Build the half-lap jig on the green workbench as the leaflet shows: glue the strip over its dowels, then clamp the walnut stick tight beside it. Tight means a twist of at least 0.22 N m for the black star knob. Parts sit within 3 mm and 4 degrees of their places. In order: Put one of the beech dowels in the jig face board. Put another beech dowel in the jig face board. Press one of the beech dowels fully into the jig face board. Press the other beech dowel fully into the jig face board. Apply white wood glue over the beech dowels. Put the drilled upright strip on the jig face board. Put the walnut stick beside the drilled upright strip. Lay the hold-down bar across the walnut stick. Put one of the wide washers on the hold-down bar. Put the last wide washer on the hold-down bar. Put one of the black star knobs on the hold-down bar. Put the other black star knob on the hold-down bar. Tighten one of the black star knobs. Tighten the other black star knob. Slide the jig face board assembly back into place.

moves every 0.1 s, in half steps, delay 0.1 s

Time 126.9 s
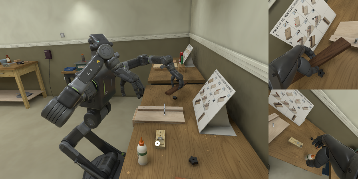C521 R492572429500600500597500477063t515508624i521585625m504585625r488586622l472588609e420570393 L572615546495600506429492570034t515478624i523429625m506429625r490458556l478458551e518573628

L439500439503538503500e515500476
L437496438500540503500e516496472
L435498441500540503500
L433502442503538503500
L438496441504538501500
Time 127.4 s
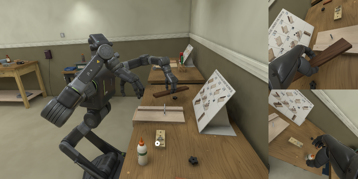C521 R492572429500600500597500477063t515508624i521585625m504585625r488586622l472588609e420570393 L556615530496599510458489590034t514478624i524429625m506429625r490457556l478458551e522573621

L440498440504540501500
L440500440502540501500
L440502440502538501500e521496452
L440500440503538500500e522494445
L440500440503538500500e521496439
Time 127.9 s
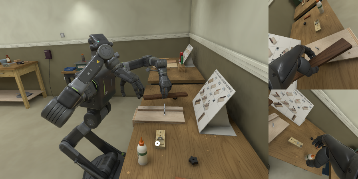C521 R492572429500600500597501477063t515508624i521585625m504585625r488586622l472588609e420570393 L542616516499599514489486598034t514478624i524429625m506429625r490457556l478458551e527572611

L440498440503538500500e518498436
L445500444503536500500e515498437
L462514464502524501500
L481528486502512501500
L494528498
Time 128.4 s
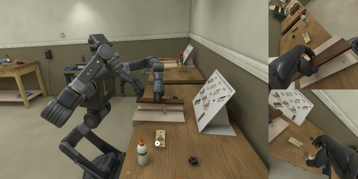C521 R492572428500600501597501477063t515508624i521585625m504585625r488586622l472588609e420570393 L530619503503599517517483597034t514478624i524430625m506429625r490457556l478458551e531573596

L499522502
L499512502t504472491
hold
hold
hold
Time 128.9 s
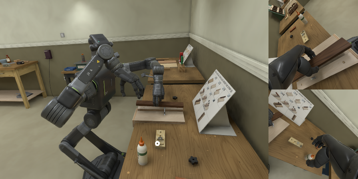C521 R492572428500600501597500477063t515508624i521585625m504585625r488586622l472588609e420570393 L530623503503599517518483597034t515478624i524429625m506429625r490457556l478458551e532575595

hold
hold
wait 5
L500500506494502495500
L499504507490504494500
L499504507491504495500
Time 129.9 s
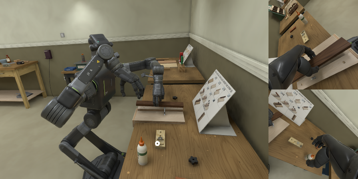C521 R492572428500600501597501477063t515508624i521585625m504585625r488586622l472588609e420570393 L530623503504599515518484597034t515478624i524429625m506429625r490457556l478458551e531575596

hold
L499496502
hold
hold
hold
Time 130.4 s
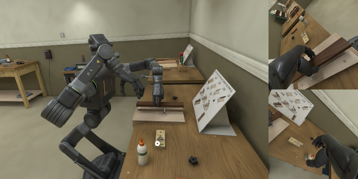C521 R492572428500600501597500477063t515508624i521585625m504585625r488586622l472588609e420570393 L530624503507599511519488597034t515478624i524429625m506429625r490457556l478458551e531577598

hold
L499508502501500498500
L498518499
L498524499
L500526503
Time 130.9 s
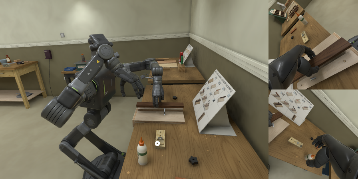C521 R492572428500600501597500477063t515508624i521585625m504585625r488586622l472588609e420570393 L530626503507599512519487597034t515478624i524429625m506429625r490457556l478458551e531578598

L500526503
L500524503
L499514502
hold
hold
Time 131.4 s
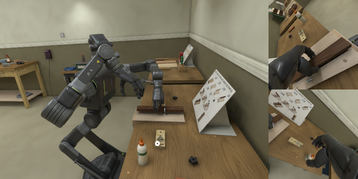C521 R492572428500600500597501477063t515508624i521585625m504585625r488586622l472588609e420570393 L530632503507599512519487597034t516478624i524429625m506429625r490457556l478458551e531581598

hold
hold
Lt501472491
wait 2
L499500504e500494503
L499504507
L498508506
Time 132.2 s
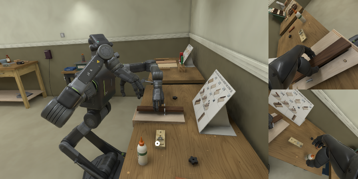C521 R492572428500600501597501477063t515508624i521585625m504585625r488586622l472588609e420570393 L530633503507599512519487597034t515478624i524429625m506429625r490457556l478458551e531580598

L497510503
L497510503
L499508502
L499506502
L499506502
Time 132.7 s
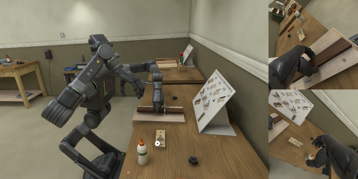C521 R492572428500600501597500477063t515508624i521585625m504585625r488586622l472588609e420570393 L530635503507599512519487597034t515478624i524429625m506429625r490457556l478458551e531582598

hold
hold
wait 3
Lt501486497i500507499m499507498
Lt500501500i500501500m500501500
Li500499500m500499500
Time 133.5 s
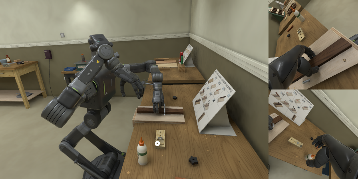C521 R492572428500600501597501477063t515508624i521585625m504585625r488586622l472588609e420570393 L530636503507599512519487597035t515478624i524429626m506428626r490457556l478458551e531582598

Lt500501500i500498500m500499500
L499500504t500501500i500498500m500498500
Lt500502500i500497500m500497500
Lt500508500i500494500m500493500r500502503l501502502
Lt500509500m500495500r501503504l500501503
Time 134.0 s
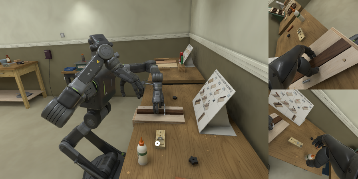C521 R492572428500600501597500477063t515508624i521585625m504585625r488586622l472588609e420570393 L530636503507599512519487597040t515480624i524425626m506425626r490457556l478458551e531582598

Lr500502506l501502505
Ll500501503
L499498502503500500500t501499501r500500503
L498496499508500499500r500500502l500500502
L498496499513500498500t500497501r500500502
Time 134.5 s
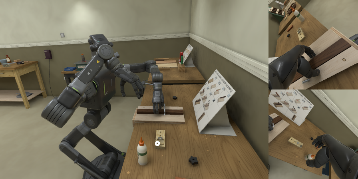C521 R492572429500600500597500477063t515508624i521585625m504585625r488586622l472588609e420570393 L530637503507599514519485597052t515488624i524421626m506421626r490460563l478460556e532582597

L500498500514500496500t500498500r500500502
L499498502513500498500r500500502l500500502
L500498503510500498500
L500498506507500498500
L501498508l501501501
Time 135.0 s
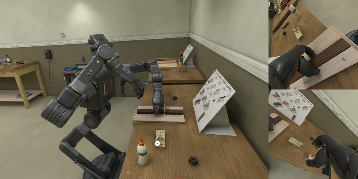C521 R492572428500600501597501477063t515508624i521585625m504585625r488586622l472588609e420570393 L530636503509597524519474595050t515485625i524421626m506421626r490460566l478460559e532579592

L501500511
L499500513
L501500511
L501498511
L502498510
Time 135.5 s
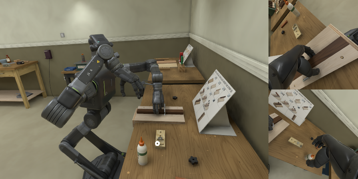C521 R492572428500600501597500477063t515508624i521585625m504585625r488586622l472588609e420570393 L530637505509596525519474595051t515485625i524420626m506420626r490460566l479461560e532579593

L501500508m500501499
Li499503500m500502499
Lm500503499
Li499505499m500504499
hold
Li500505499m500504499
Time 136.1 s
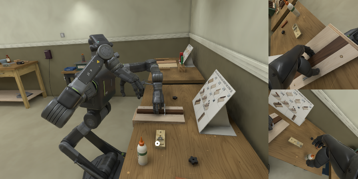C521 R492572428500600501597501477063t515508624i521585625m504585625r488586622l472588609e420570393 L531637506509596525519474595052t515485625i524419625m506419625r490460566l479461560e532579594

Li500505500m500504500
hold
L500496503
L498488499
L495476496
L496456499m500503500e500474494
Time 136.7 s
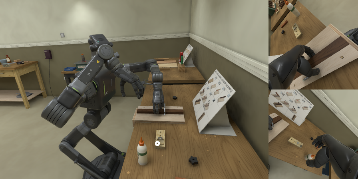C521 R492572428500600501597501477063t515508624i521585625m504585625r488586622l472588609e420570393 L531636505509596525519474595049t515485625i524421625m506421625r490460566l479461560e532579594

L498444506500498500500m500501500e496466505
L501438527497486500500i500498500m500498500
L501440548494476500500i500497500
L503446564493468502500
L504448569493464502500
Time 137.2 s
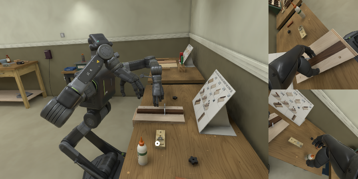C521 R492572428500600501597500477063t515508624i521585625m504585625r488586622l472588609e420570393 L530622511507597523507476597049t515485625i523422625m506421625r490460566l479461560e529571604

L504448572494462500500
L505446573494462500500
L504446569493464499500e461478572
L502448568493464499500e458480570
L499448568493462499500e455484564
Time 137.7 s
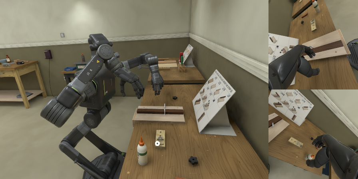C521 R492572429500600501597501477063t515508624i521585625m504585625r488586622l472588609e420570393 L532609529500598518475483595049t515485625i523421625m506421625r490460566l479461560e520566623

L498448570493462499500
L498450570494462500500
L501448569496462499500
L502448571494464498500
L504448572494464498500
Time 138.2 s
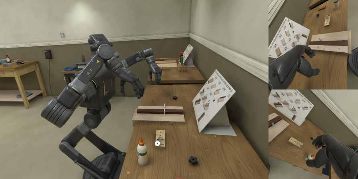C521 R492572429500600501597500477063t515508624i521585625m504585625r488586622l472588609e420570393 L532595547496599511444489582050t515485625i523421625m506421625r490460566l479461560e507565638

L504448572495462496500
L504448572495462496500
L501450569495462496500
L499450568495462496500
L501452569497464495500
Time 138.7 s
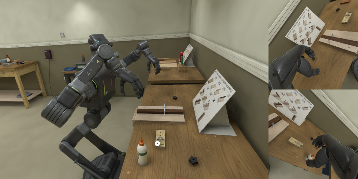C521 R492572429500600500597500477063t515508624i521585625m504585625r488586622l472588609e420570393 L532584563496600504422495562050t515485625i523421625m506421625r490460566l479461560e498566647

L502454568497466495500
L501460557497470497500
L502468544497478497500
L502482523500488497500
L502492507
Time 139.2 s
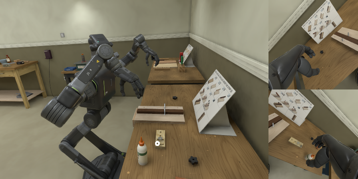C521 R492572429500600500597500477063t515508624i521585625m504585625r488586622l472588609e420570393 L533573579500600499407500537050t515485625i523421625m506421625r490460566l479461560e491568652

hold
L501500498502500501500
L500500500
hold
Ri500501500
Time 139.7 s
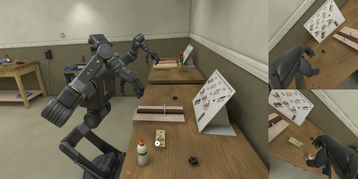C521 R492572429500600500597500477063t515508624i521585625m504585625r488586622l472588609e420570393 L533572580500600501407500536050t515485625i523421625m506421625r490460566l479461560e491567651

Rt500496501i501506501m500504501r500493499
Rt500488501i501510501m501511501r500472489l503481500
Rt500483499i502517499m502517500r502456466l506456486
Rt500485498i502515498m502517499r502464450l506452462
Rr502484458l503473454
Rl501494466
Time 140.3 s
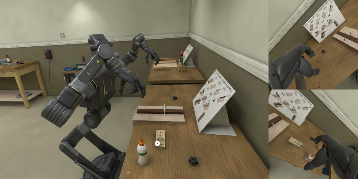C521 R492572429500600500597500477096t515489623i524606624m506605625r490540573l479537575e420570393 L533572580500600500407500536050t515485625i523421625m506421625r490460566l479461560e491567651

hold
Rr500500498
R507506492500506500500t500505501i500494501m500494500l500500498
R517520480500516500500t500511501i500489501m500489500
R529532467500526500500t500512501i500488501m500488500
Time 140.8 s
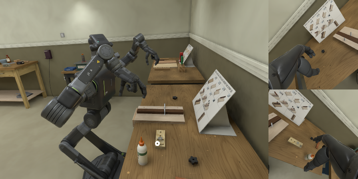C521 R493574427500600500596500472092t515493624i524600625m506601625r490540566l478539560e420571393 L533572580500600500407500536050t515485625i523421625m506421625r490460566l479461560e491567651

R538540456500534500500t500513500i500488500m500488500
R542544449500538500500t500512500i500488500m500488500
R540546448500538500500t500512500i500489500m500488500
R540546448498538499500t500505500i500499500m500498500
R540546448498540499500t500511500i500496500m500496500r500500498l501501498
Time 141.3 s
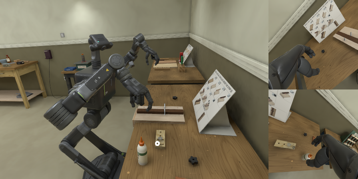C521 R502584416499600501584501445058t515510624i524583626m506584625r490540566l478539560e422573393 L533572580500600500407500536050t515485625i523421625m506421625r490460566l479461560e491567651

R540546448498540499500t500502500m500497500r501500500l501500500
R540546448498538499500t500506500i500495500m500495500r500500499l501500499
R542548449498538499500t500498500i500499500m500498500r500500501l500500501
R542548449498540499500
R540546450498540499500e537504506
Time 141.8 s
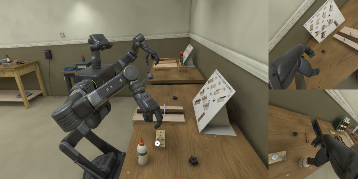C521 R514598400500600500557500418051t515515624i524580626m506580625r490540566l479539560e430577393 L533572580500600501407500536050t515485625i523421625m506421625r490460566l479461560e491567651

R540548450499538502500
R540546450499538502500t500499500
R542550449498540499500
R542548449498540499500
R542546449498538499500
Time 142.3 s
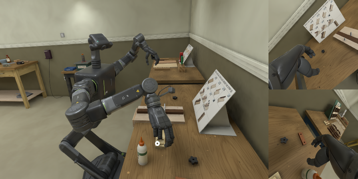C521 R525611387500600500524500403052t515513624i524581626m506580625r490540566l479539560e443579396 L533572580500600501407500536050t515485625i523421625m506421625r490460566l479461560e491567651

R542544449498538499500
R540544450498540499500
R540544450500540500500
R542544452498538499500e572506536
R542544452498536499500
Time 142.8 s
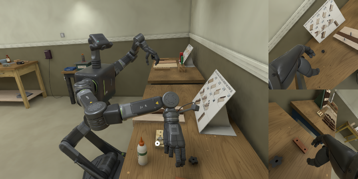C521 R534622375500600500493500400052t515513624i524581626m506580625r490540566l479539560e456582401 L533572580500600501407500536050t515485625i523421625m506421625r490460566l479461560e491567651

R538542453498536499500
R531540461498532499500
R519542475498520499500
R508542488498508499500
R501536496
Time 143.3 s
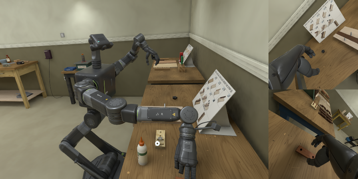C521 R542635365500600500468500405052t515513624i524581626m506580625r490540566l479539560e475586415 L533572580500600501407500536050t515485625i523421625m506421625r490460566l479461560e491567651

R498526499
R498512499500500500500
hold
hold
hold
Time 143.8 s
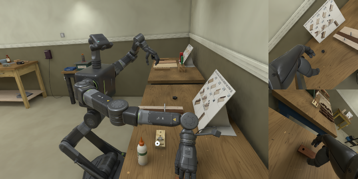C521 R543639365500600500468500405052t515513624i524581626m506580625r490540566l479539560e476588415 L533572580500600500407500536050t515485625i523421625m506421625r490460566l479461560e491567651

hold
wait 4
R496496502
hold
hold
hold
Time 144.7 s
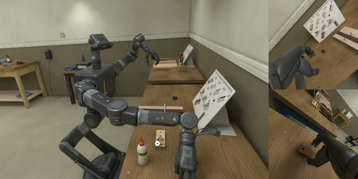C521 R542638365500600500468499405052t515513624i524581626m506580625r490540566l479539560e475588415 L533572580500600501407500536050t515485625i523421625m506421625r490460566l479461560e491567651

R497510503
R496520507
R498524506
R497520503
R497512500
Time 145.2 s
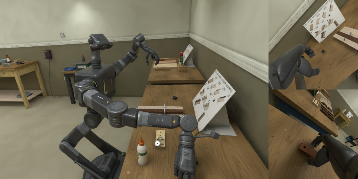C521 R542643366500600500468499405052t515513624i524581626m506580625r490540566l479539560e475590415 L533572580500600501407500536050t515485625i523421625m506421625r490460566l479461560e491567651

hold
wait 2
Rt500505500i500495500m500495500
hold
Rt500505500i500495500m500495500
Rt500504500i500495500m500495500
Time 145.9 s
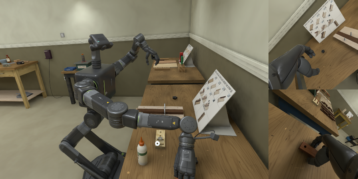C521 R542644366500600500468500405046t515517625i524577626m506577625r490540566l479539560e475591415 L533572580500600500407500536050t515485625i523421625m506421625r490460566l479461560e491567651

Rt500504500i500495500m500495500
Rt500504500i500494500m500495500
Rt500504500i500494500m500495500
Rt500504500i500494500m500495500
Rt500505500i500494500m500495500
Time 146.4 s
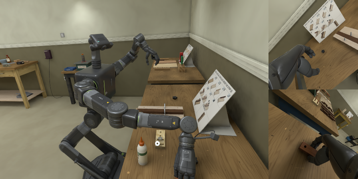C521 R542644366500600500468500405032t515522625i524569626m506569625r490540566l479539560e475591415 L533572580500600500407500536050t515485625i523421625m506421625r490460566l479461560e491567651

Rt500505500i500494500m500495500
Rt500504499i500497499m500498499
Rt501512497i499494498m500495498r500500498l500500498
Rt502521494i499491497m500492496r500500497l501500497
Rt502523493i498490497m500491496
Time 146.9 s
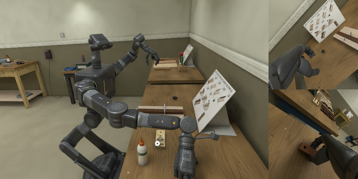C521 R542644366500600500468500405027t515524625i524565626m506566625r490540566l479539559e475591415 L533572580500600500407500536050t515485625i523421625m506421625r490460566l479461560e491567651

Rt502523493i498488496m500489496r500500497l501501497
Rr500500497
Rl500500498
Rm499490496r500500497l500500498
hold
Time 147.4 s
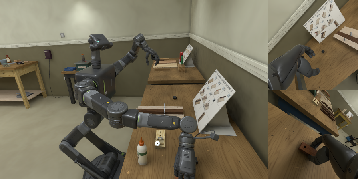C521 R542644366500600500468500405025t515525624i523565625m506565625r490540560l479540554e475591415 L533572580500600501407500536050t515485625i523421625m506421625r490460566l479461560e491567651

R499496502r500501497l500501498
R499484502
R497470500
R497458500r499501498l500501498
R496450507500498500500
R499444531500490500500
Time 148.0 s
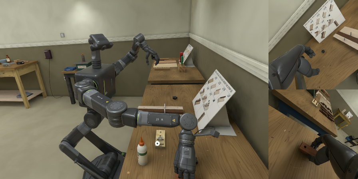C521 R542638366500600499468499405025t515525624i523565625m506565625r490542557l478541552e474587414 L533572580500600501407500536050t515485625i523421625m506421625r490460566l479461560e491567651

R501444557500480500500r500502499e468476470
R500460582500472500500e462484467 Le496496502
R497480598500466500500e464496471
R499488605500462500500e472502481
R499490605502462501500e481502489
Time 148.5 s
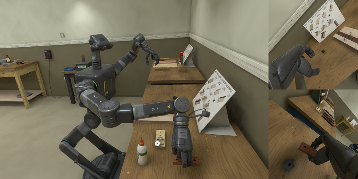C521 R542628384500600498490498401025t515525624i523565625m506565625r490543556l478542551e465585406 L533572580500600500407500536050t515485625i523421625m506421625r490460566l479461560e490567652

R499490605502462501500e490500494
R501488606502462501500e495498496
R500486603503462500500e502498501
R502486602503462500500e506498505
R500488603502462501500e512496508
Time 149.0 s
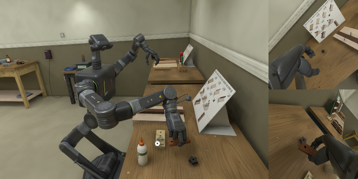C521 R543625411500600499524499403025t515525624i523565625m506565625r490543556l478542551e464584406 L533572580500600500407500536050t515485625i523421625m506421625r490460566l479461560e490566652

R499492608502462501500e518498510
R499490605500462500500e519500514
R499488602501462498500e521498516
R497492604502462501500e525498519
R496494605502462501500e530498523
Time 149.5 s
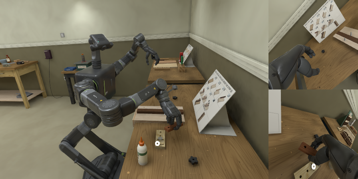C521 R543623436501600499552499415025t515525624i523565625m506565625r490543556l478542551e468584409 L533572580500600500407500536050t515485625i523421625m506421625r490460566l479461560e490566652

R501488606501462498500e533496529
R501490606501462498500e535496533
R501490606500462500500e538496536
R499490605502462501500e538496538
R499492602502462501500e537498540
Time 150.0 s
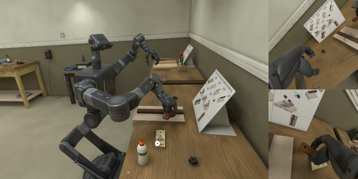C521 R544621467501600499580499440025t515525624i523565625m506565625r490543556l478542551e479583418 L533573580500600500407500536050t515485625i523421625m506421625r490460566l479461560e490567652

R499488602501462498500e534494543
R497488604501462498500e536494547
R499488602500462500500e535494549
R498492594500466500500e532496546
R499496581501470498500
